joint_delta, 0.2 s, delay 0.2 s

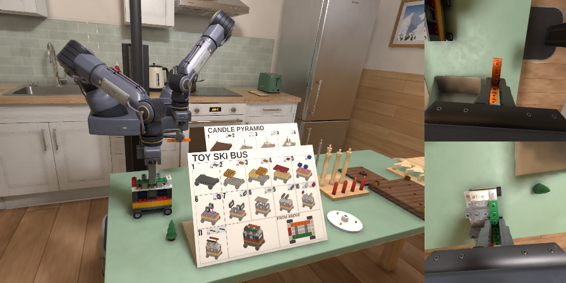R joints -4 74 30 61 -55 66 -41, 588 -8 894, 1 -1 -100, 100 -6 1, 15. L joints 8 37 26 122 -54 44 -32, 367 129 946, 0 0 -100, -100 6 0, 15. Torso joints 596. Base. Camera 1327 -91 1298, -88 34 -34, 33 94 6

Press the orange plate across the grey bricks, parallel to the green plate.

R501509496497498495500486 L500500500498501501498486 B500500500
